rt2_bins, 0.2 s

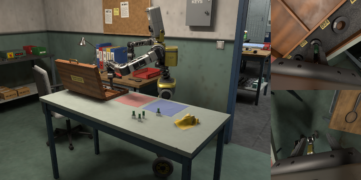R 359 -297 172, 0 1 -100, -9 -100 -1, 68. L 470 130 57, 0 0 -100, 10 -99 0, 13. Base. Camera -86 2175 680, 15 -94 -30, -99 -16 -1

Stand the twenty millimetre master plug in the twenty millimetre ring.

0 128 128 128 128 128 128 97 128 128 126 128 128 128 255 128 128 128
